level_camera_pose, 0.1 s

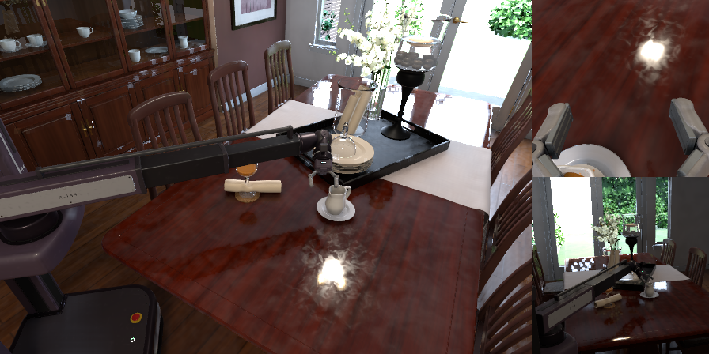R 199 657 865, -5 43 -90, -100 4 7, 70. Camera 819, 0 58 81, 100 -1 0
R550664466495543410400504507070

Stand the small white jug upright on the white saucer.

done
